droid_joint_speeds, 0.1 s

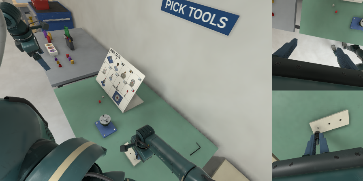R joints 71 76 -102 127 -114 69 -87, 310 -306 63, 1 0 -100, 60 80 0, 11. L joints 117 63 -88 122 98 -97 -155, 404 254 379, 30 2 -95, -54 -82 -19, 110. Torso joints 496. Base. Camera 29 -320 747, 71 20 -68, 37 -92 11

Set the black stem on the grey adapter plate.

[0.72, -0.72, -0.24, 0.01, 0.44, 0.36, -0.70, 1.00, 0.02, -0.01, 0.02, -0.02, 0.03, -0.03, -0.01, 0.00, -0.014, 0.000, 0.000, 0.00]
